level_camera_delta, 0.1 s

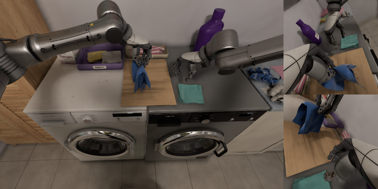R 196 445 505, -1 100 0, -68 0 73, 39, tips 14 23 134, 25 78 135, 6 79 135, -11 79 132. L -3 377 507, -2 100 -1, -90 -3 -44, 0, tips 18 -46 132, 25 -62 135, 6 -63 134, -11 -58 131. Base. Head 0 49. Camera 548, 0 76 66, 100 0 0

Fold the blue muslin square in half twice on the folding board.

R500500500500500500499t500500500i500500500m500500500r500500500 L500500483499486501500t501487495i498510496m500504498r500500500 B500500500
